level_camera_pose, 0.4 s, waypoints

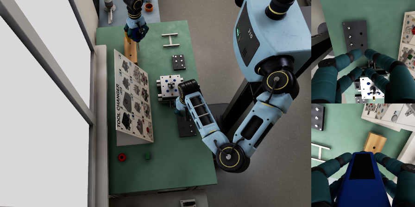R -117 1005 841, -1 100 0, -92 -1 -40, 33, tips 19 -25 130, 19 25 130, -19 26 130, -19 -25 130. L 107 1072 441, 0 100 -1, -100 0 -1, 3, tips 19 10 131, 19 -10 131, -19 -9 131, -19 10 131. Base. Camera 2106, -2 91 41, 100 2 0
R471751460499600500408499460033t500500500i500500500m500500500r500500500 L527768360500600499400500499003t500500500i500500500m500500500r500500500 B500500500

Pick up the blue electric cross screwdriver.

R485753458500600500425500433018t499525490i500461478m500463482r500536482 Lt500500499i500501500
